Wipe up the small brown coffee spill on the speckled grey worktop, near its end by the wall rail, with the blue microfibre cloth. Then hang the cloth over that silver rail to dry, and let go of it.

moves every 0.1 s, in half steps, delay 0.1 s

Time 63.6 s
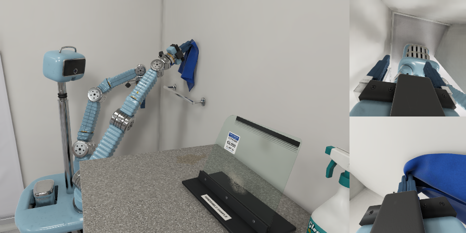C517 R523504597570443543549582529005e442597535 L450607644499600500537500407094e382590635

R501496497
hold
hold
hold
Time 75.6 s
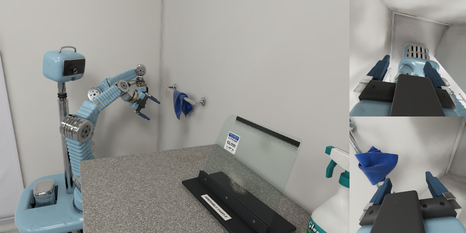C517 R477596579571557540450582471094e405590486 L450607644499600500537500407094e382590635

hold
hold
hold
hold
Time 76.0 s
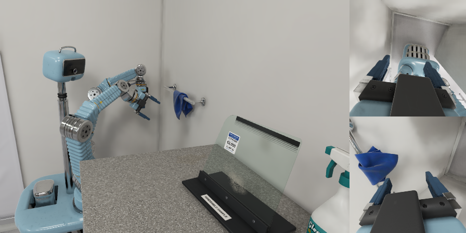C517 R477596579571557540450582471094e405590486 L450607644499600500537500407094e382590635

hold
hold
hold
hold
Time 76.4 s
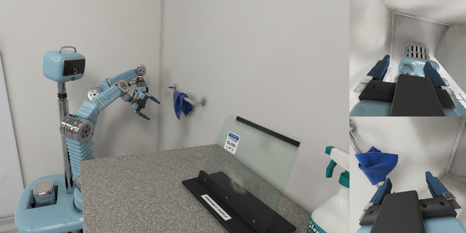C517 R477596579571557540450582471094e405590486 L450607644499600500537500407094e382590635

done
